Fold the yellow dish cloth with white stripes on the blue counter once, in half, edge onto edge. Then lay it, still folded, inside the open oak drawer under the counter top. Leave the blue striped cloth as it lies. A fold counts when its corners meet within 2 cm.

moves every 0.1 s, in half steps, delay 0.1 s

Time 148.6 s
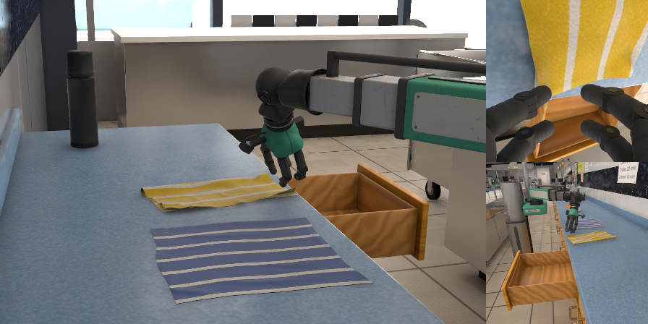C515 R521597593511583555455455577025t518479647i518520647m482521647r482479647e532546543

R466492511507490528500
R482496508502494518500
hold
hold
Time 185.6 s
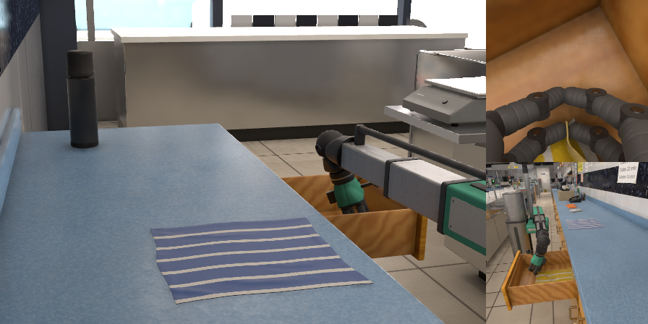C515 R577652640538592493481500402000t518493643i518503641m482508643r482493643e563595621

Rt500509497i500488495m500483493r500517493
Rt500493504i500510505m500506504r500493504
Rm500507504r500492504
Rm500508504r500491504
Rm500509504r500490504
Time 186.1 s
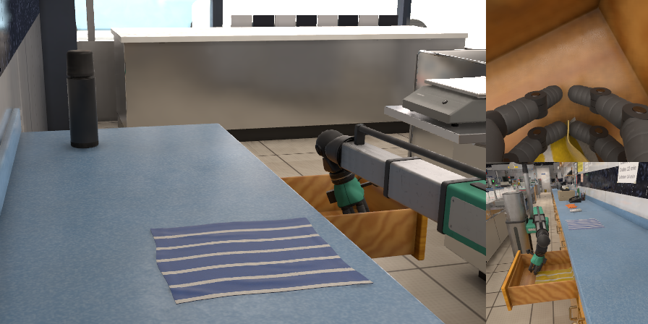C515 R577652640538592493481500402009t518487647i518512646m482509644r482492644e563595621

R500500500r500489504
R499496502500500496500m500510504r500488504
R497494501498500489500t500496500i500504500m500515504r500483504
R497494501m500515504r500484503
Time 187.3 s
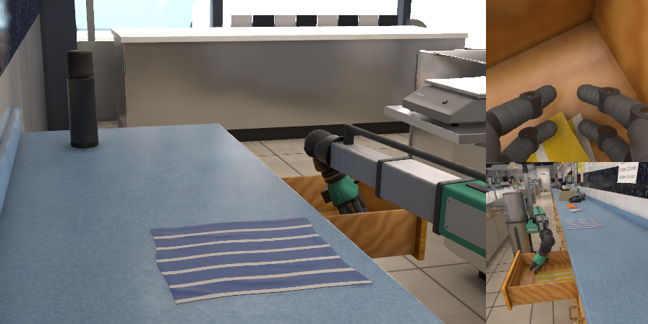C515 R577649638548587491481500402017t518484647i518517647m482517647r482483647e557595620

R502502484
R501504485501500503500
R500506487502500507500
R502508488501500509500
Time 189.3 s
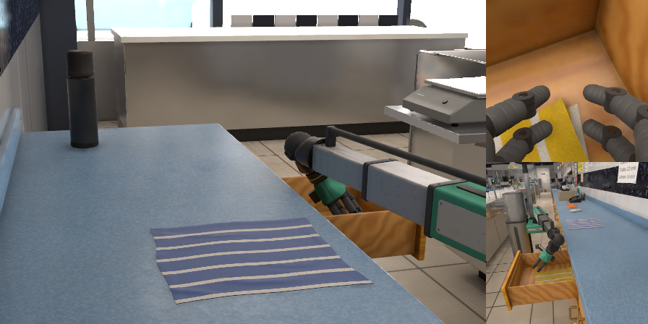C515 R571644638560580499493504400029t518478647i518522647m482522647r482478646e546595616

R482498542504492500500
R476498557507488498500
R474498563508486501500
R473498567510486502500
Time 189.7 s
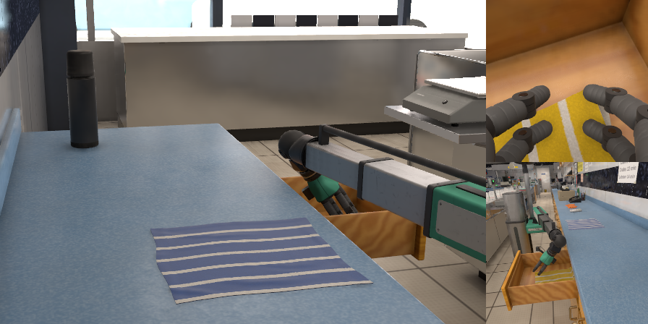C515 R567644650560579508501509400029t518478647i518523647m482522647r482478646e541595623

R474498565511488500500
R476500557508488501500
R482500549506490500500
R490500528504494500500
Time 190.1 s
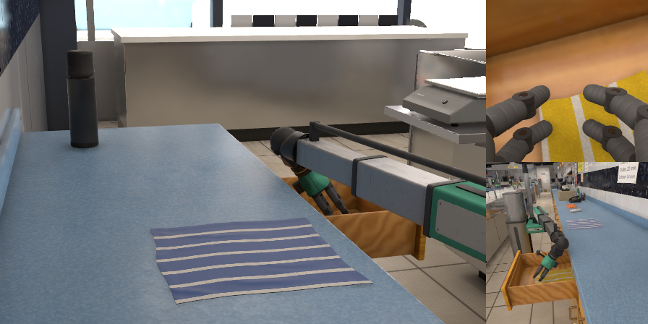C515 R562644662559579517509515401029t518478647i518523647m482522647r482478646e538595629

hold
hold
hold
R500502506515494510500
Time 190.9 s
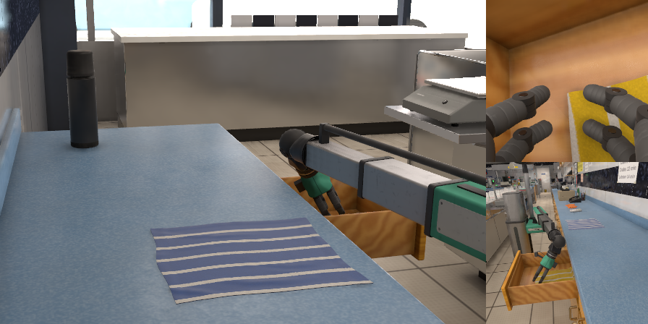C515 R561645668546581538514536408029t518478647i518523647m482522647r482478646e543595623

R501502513518490522500
R501504513514490525500
R500506513511490528500
R501504515509492527500
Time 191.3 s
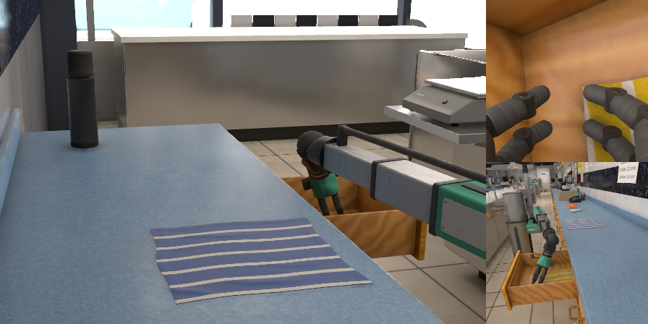C515 R560645671527582550513549414029t518478647i518523647m482522647r482478646e552595618

R501502515508492529500
R502502518505490532500
R504504518500488534500
R500512511492492522500
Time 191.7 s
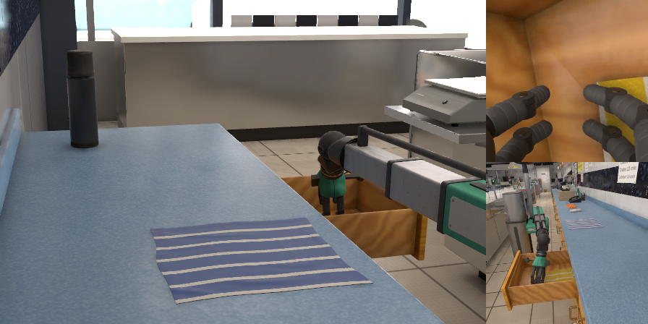C515 R560646675504583556506555417029t518478647i518523647m482522647r482478646e564595617

R502518501485498507500
R501516496485500501500
R503510493489500500500
R504506489
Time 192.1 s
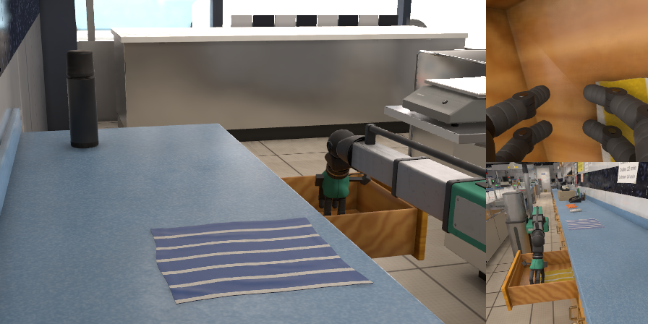C515 R560649675497588547504547412029t518478647i518523647m482522647r482478646e570595622

R504502489498500499500
R505500487
R503500486
R503500486
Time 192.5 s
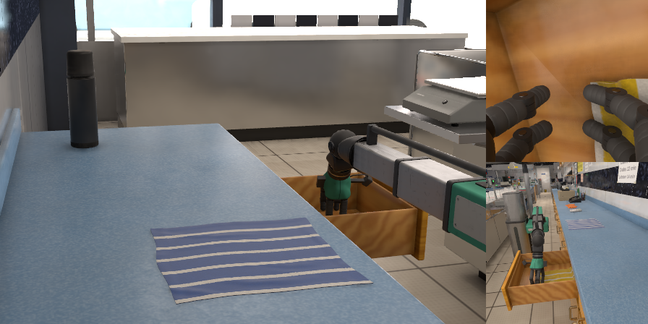C515 R561650672497589546504546411029t518478647i518523647m482522647r482478646e570595621

R505500487
R504494489508500501500
R502484490517500500500
R500476487521500501500
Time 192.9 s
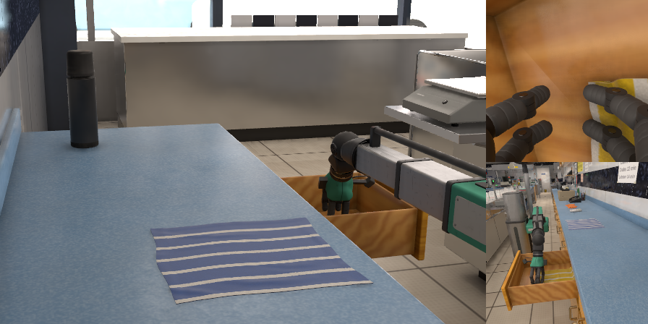C515 R562649670497587550504550413029t518478647i518523647m482522647r482478646e571595617

R503474482522502499500
R508484467513506481500
R509496454502512467500
R508502456494514466500
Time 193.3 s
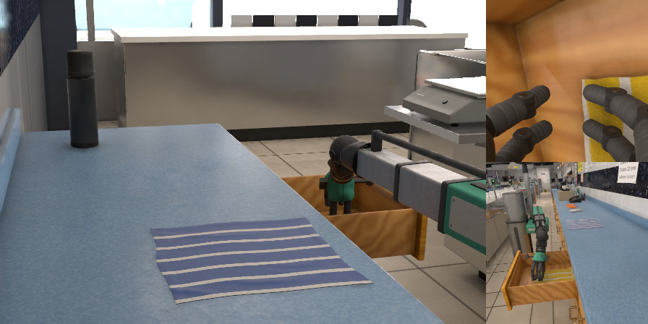C515 R563644664507580559507559419029t518478647i518523647m482522647r482478646e570595606

R508502460490512469500
R509500465488512470500
R507500464487512472500
R507502464483512477500
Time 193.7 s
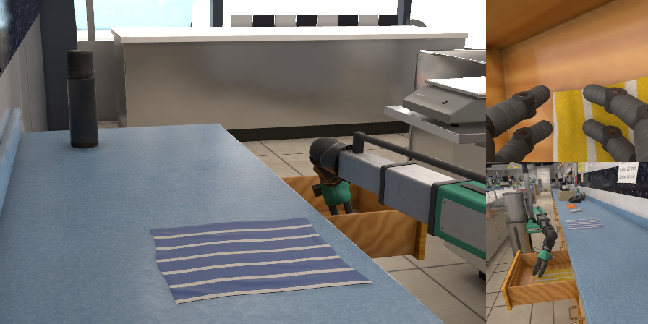C515 R566644655531580551512550414029t518478647i518523647m482522647r482478646e558595601

R509502465478512479500
R508500467476512478500
R509498465476510478500
R511500459471512481500
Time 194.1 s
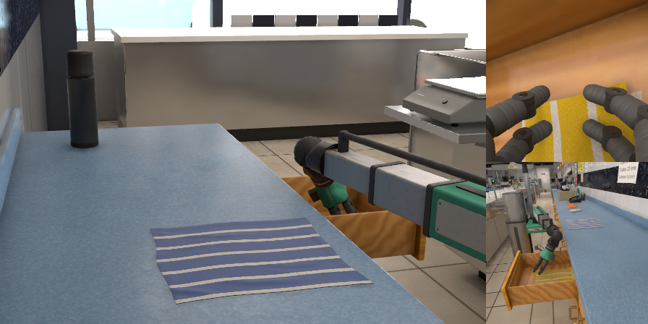C515 R568644647549580535512533406029t518478647i518523647m482522647r482478646e550595603

R512500457468514484500
R505498474478510492500
R503498493491504497500
hold
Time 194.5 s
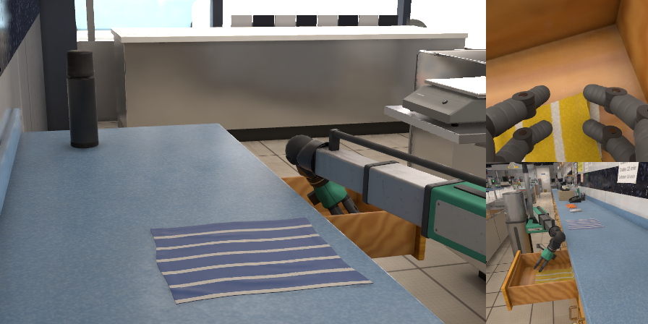C515 R570644639558580516507515401029t518478647i518523647m482522647r482478646e546595607

R500502500
hold
hold
R509504499494510504500t500503499i500497499m500497499r500503499
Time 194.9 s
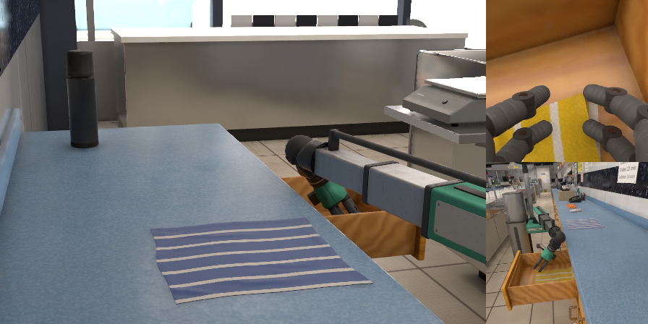C515 R570644639558580515506514401029t518478647i518523647m482522647r482478646e546595607

R518510496488520508500t500510497i500487496m500487496r500513496
R523514496488526510500t500503499i500497499m500497499r500503499
R524516492487530512500t500509497i500488496m500487496r500512496
R524516494489528513500t500497501i500504502m500504502r500496502
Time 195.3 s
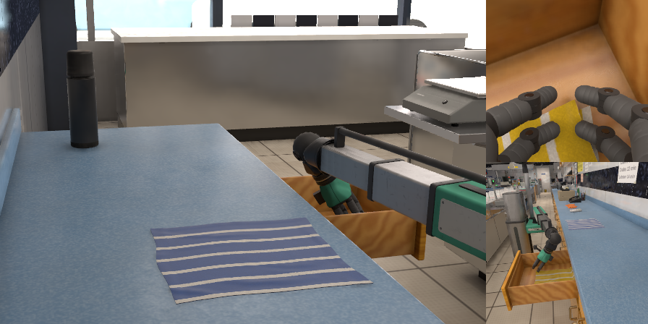C515 R574647637554584500490506401016t518484645i518516644m482515645r482485644e550595614

R519512494491522514500t500503499i500495499m500495499r500505499
R512512496497512514500t500495502i500506503m500507503r500494503
R505514498501504515500
R504512500501500513500
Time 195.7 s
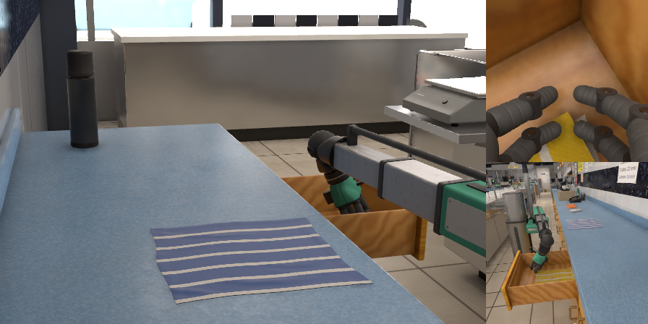C515 R577650636544589489476500403015t518484645i518515645m482515645r482485645e559595620

R504510501503500510500
R500506500504500508500
Rt500502500i500498500m500498500r500502500
R498504499t500504499i500493498m500494499r500507499
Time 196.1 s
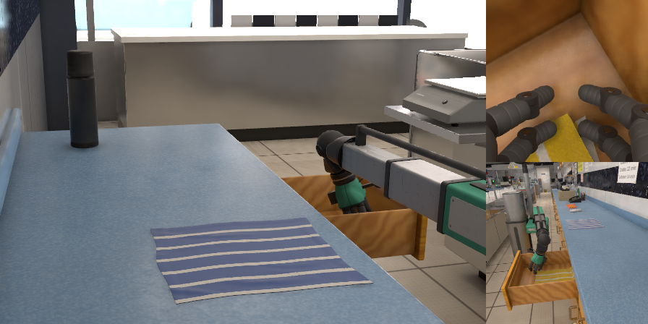C515 R578651636538592491476500403020t518482646i518518647m482518646r482482646e563595618

R497504497t500510496i500484494m500485495r500516495
R498504495t500517492i500474487m500474488r500527488
R498502495t500518492i500475487m500473487r500528487
Rt500516492i500478487m500474485r500526485
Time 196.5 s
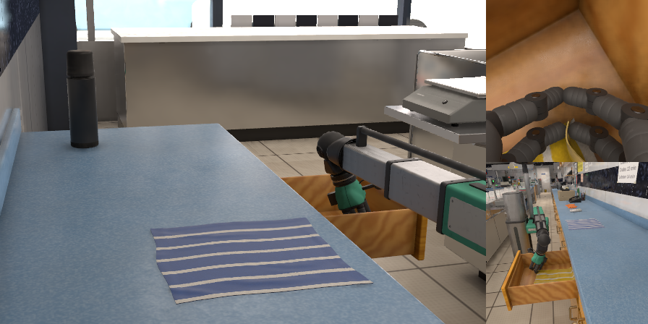C515 R577652635537592491476500403000t518492642i518503641m482508642r482492643e564595617

R500498500t500514494i500481490m500476488r500524487
R500496500499500497500t500496504i500506506m500508504r500492504
R498496499498500495500i500505506
Rt500499503i500503504
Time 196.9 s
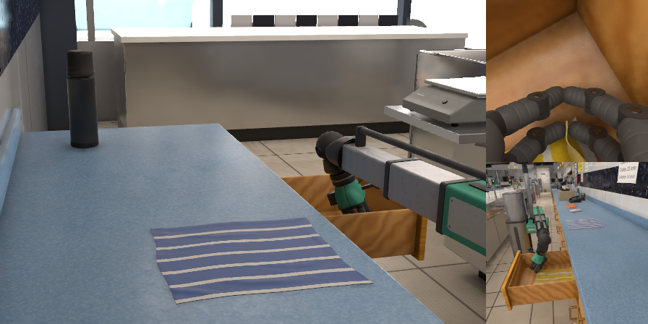C515 R577651635539592490476500403000t518490646i518506645m482511645r482489645e562595617

R499496502501498496500t500503501i500498501
R496488505505492487500t500504500i500495500
R491478507512486474500t500505500i500495500
R486470514522476470500t500506500i500495500
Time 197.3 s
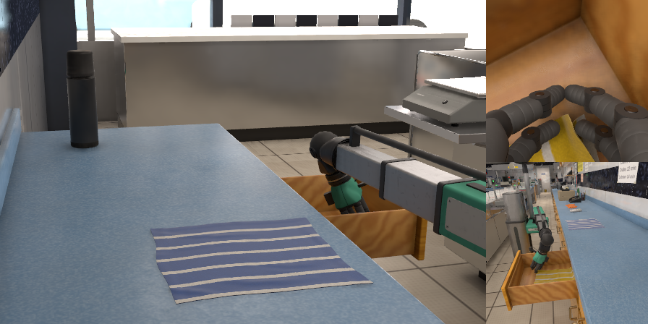C515 R577649636546589495480504402000t518492647i518505647m482515646r482485647e560595617

R482468519527470474500i500495499
R489476513519480484500t500507499
Rt500513493i500481490m500485494r500515494
Rt500522487i500468480m500471486r500529486
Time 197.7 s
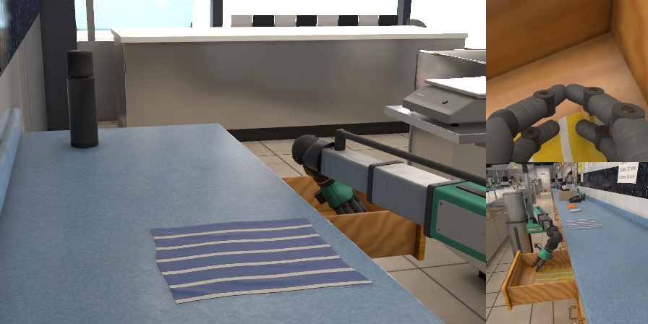C515 R574644639559579515498521402000t518494648i518506649m482515646r482485647e549595608

Rt500530480i500457468m500463477r500538477
Rt500529481m500471482r500529481
R497500501t500527481i500459469m500473482r500527481
R492500505500498500500t500516488i500472480m500483490r500517489
R485500511497496501500t500496496i500498494m500503499r500497499
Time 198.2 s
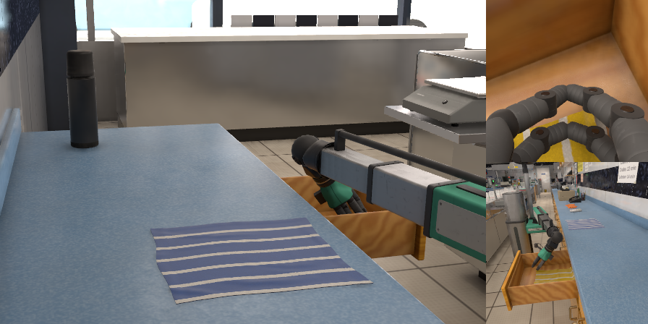C515 R574644639559579516498521402000t518496647i518505648m482505643r482495643e549595608

R479500516t500481499i500518499m500518503r500482503
R475502516496496499500t500481501i500522501m500520504r500480504
R474502518496496499500t500485502i500519503m500516504r500484504
R476502519497496501500t500495501i500509501m500507502r500493502
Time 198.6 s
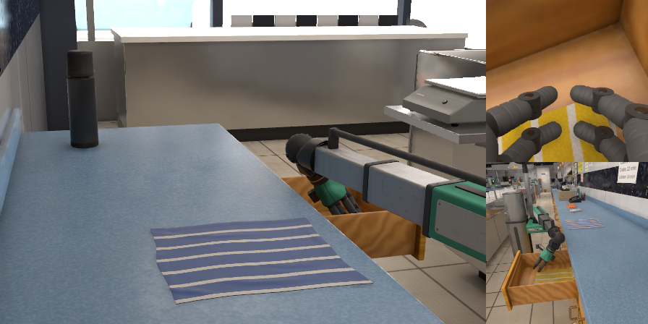C515 R569644643559579516501518402026t518478646i518520646m482521646r482480646e544595612

R477500515497496501500i500502500
R481500512t500501500m500499500
Ri500499500m500499500r500501500
R497500501t500501500
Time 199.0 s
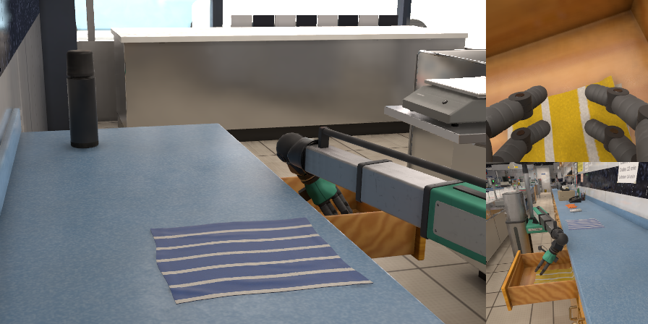C515 R565644646558580516503517402033t518475646i518524647m482524647r482476647e541595614

Rt500501500
hold
R502500501t500501500i500499500m500499500r500501500
R516502497499500502500
R529504492500498504500
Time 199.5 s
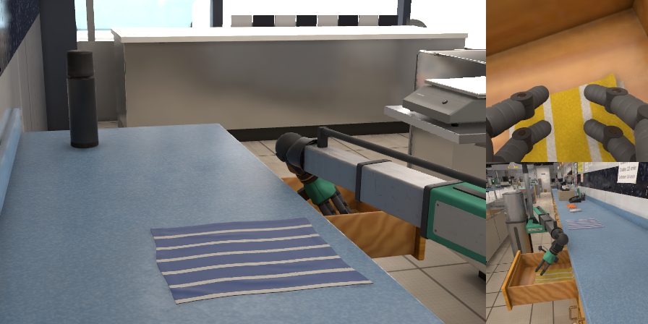C515 R565644646558580516503517402030t518477646i518523647m482523647r482477647e541595615

R538504489502498505500
R543504488502498505500
R540504489502500507500
R534506489502500507500
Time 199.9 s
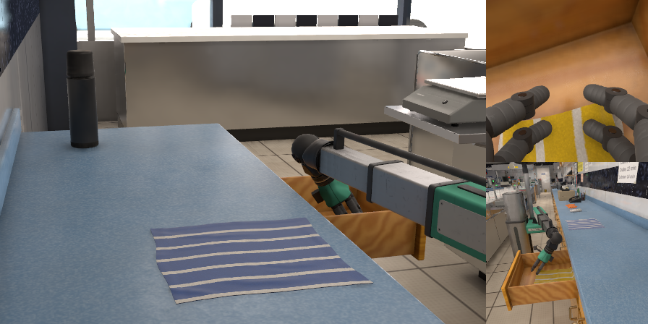C515 R573646644555582517504518402029t518477646i518523647m482523647r482477647e549595611

R522510491499500508500
R510512491496500511500
R505512491496500511500
R505512491496500511500
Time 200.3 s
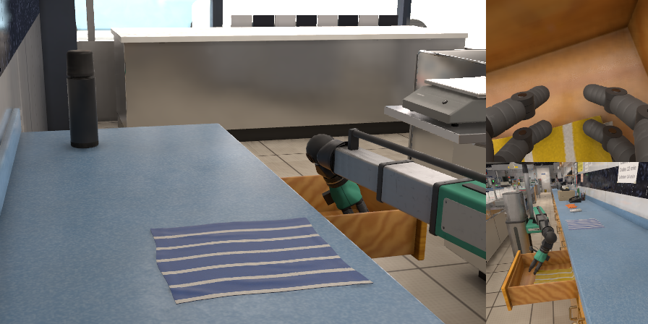C515 R577648642549586516502517402029t518477646i518523647m482523647r482477647e557595609

R505512493496500511500
R503510497497500509500
R503506499498500506500
R500502500
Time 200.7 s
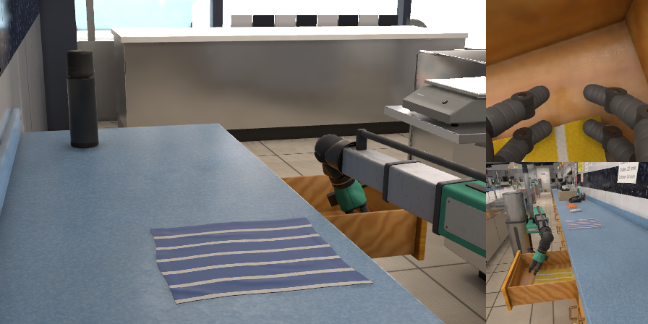C515 R578650640542590514501515401029t518477646i518523647m482523647r482477647e562595609

R498494499503500493500
R496484499506500485500
R494478500508500479500
R490474503508500478500
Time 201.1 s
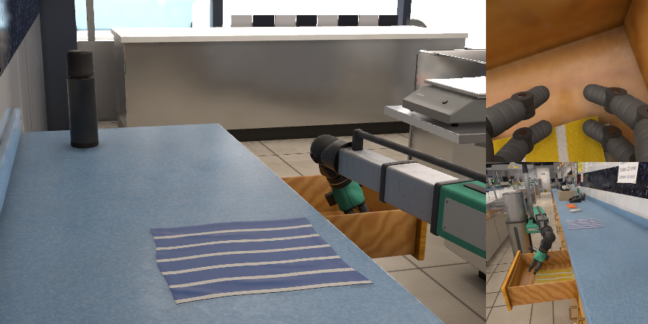C515 R578647640550585517503518402029t518477646i518523647m482522647r482477647e557595607

R474482507504500484500
R455492511498500493500
R448496515496502494500
R450496513495502496500
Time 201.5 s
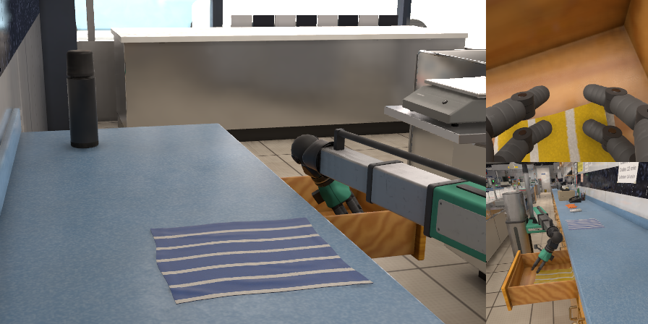C515 R571645642557580517504518402029t518477646i518523647m482522647r482477647e549595608

R469498508
hold
hold
R497506503521502512500
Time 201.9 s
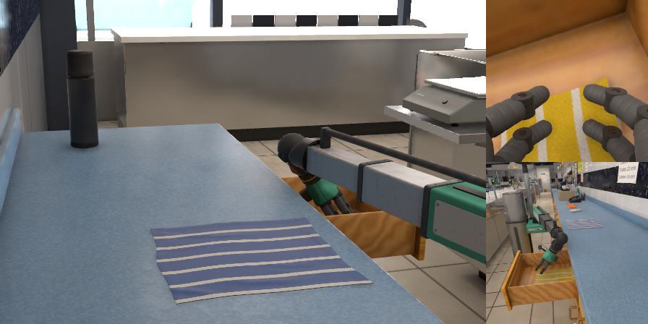C515 R566644644558580516504517401029t518477646i518523647m482522647r482477647e542595612

R492510505543504527500
R486510508551510540500
R480508514551516553500
R475506514545520564500
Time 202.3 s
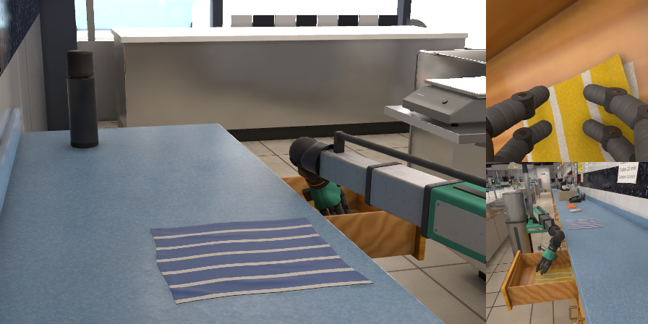C515 R563646646541583538490545411029t518477646i518523647m482522647r482477647e548595602

R471502515535522571500
R467502513523524577500
R465500513509524580500
R462500509494526579500
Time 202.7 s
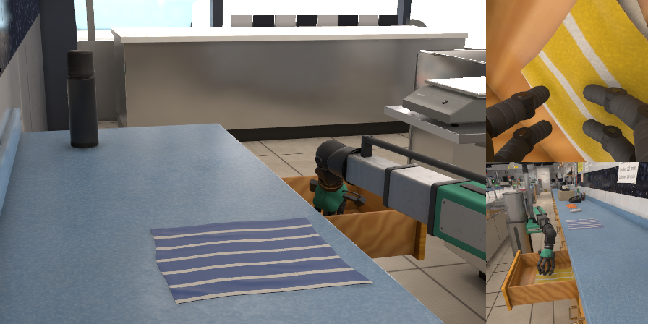C515 R555647650503584554448547429029t518477646i518523647m482522647r482477647e562595594

R459498506482528577500
R456498498470528570500
R455498490459526564500
R453496478452524555500
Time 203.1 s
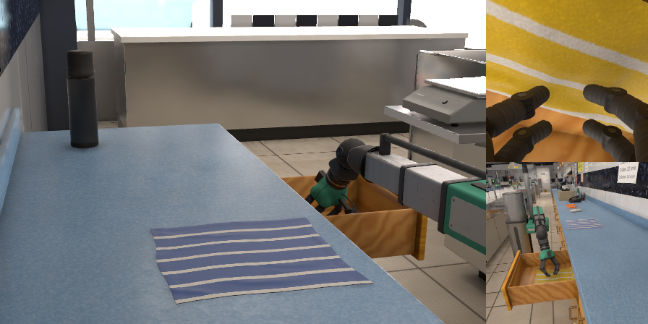C515 R544647650467584544419499441029t518477646i518523647m482522647r482477647e573595598

R452496469447524544500
R452498463442524534500
R456498458444520524500
R458500457448518513500
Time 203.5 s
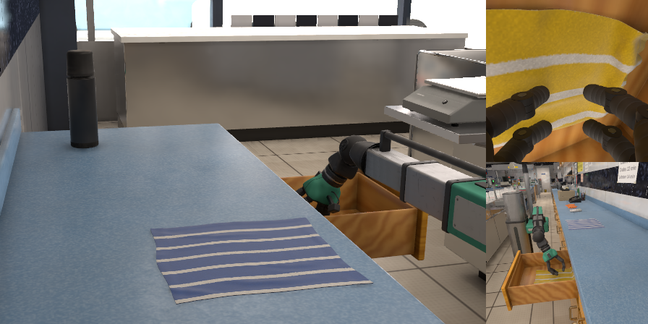C515 R532646640445582515418451471029t518477646i518523647m482522647r482477647e574595607

R463500461455518507500
R470500472465512502500
R478500479477508500500
R489500489487504500500
